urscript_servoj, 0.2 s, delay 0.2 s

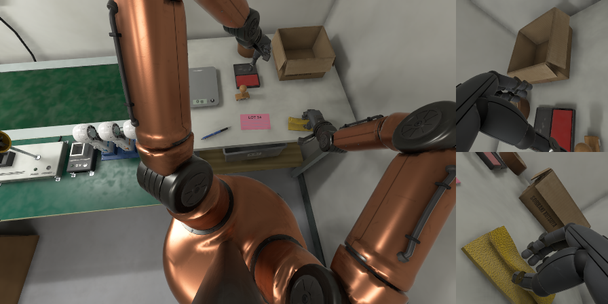R joints -12 69 -7 101 -28 -37 -7, 539 46 828, 23 20 -95, 73 62 30, 19, tips 12 24 105, 18 55 105, 4 55 105, -11 54 102. L joints 6 24 -12 113 -21 3 -2, 512 295 1014, 0 0 -100, -100 0 0, 81, tips 13 10 103, 18 -89 104, 3 -89 105, -11 -90 102. Torso joints 165. Camera 24 36 1528, 28 23 -93, 63 -77 0
servoj([-0.2015, 1.2076, -0.1231, 1.7690, -0.4871, -0.6488, -0.1180]) # right
rq_move(195) # right
set_thumb([0.012, 0.024, 0.105]) # right
set_index([0.018, 0.055, 0.105]) # right
set_middle([0.004, 0.055, 0.105]) # right
set_ring([-0.011, 0.054, 0.102]) # right
servoj([0.1040, 0.4124, -0.2144, 1.9714, -0.3657, 0.0544, -0.0283]) # left
rq_move(0) # left
set_thumb([0.013, 0.010, 0.103]) # left
set_index([0.018, -0.089, 0.104]) # left
set_middle([0.003, -0.089, 0.105]) # left
set_ring([-0.011, -0.090, 0.102]) # left
set_torso([0.165])

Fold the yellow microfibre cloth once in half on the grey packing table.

servoj([-0.2003, 1.1962, -0.1262, 1.7930, -0.4864, -0.6613, -0.1233]) # right
rq_move(179) # right
set_thumb([0.012, 0.020, 0.105]) # right
set_index([0.018, 0.058, 0.105]) # right
set_middle([0.004, 0.058, 0.105]) # right
set_ring([-0.011, 0.059, 0.102]) # right
servoj([0.1031, 0.4121, -0.2152, 1.9719, -0.3657, 0.0541, -0.0281]) # left
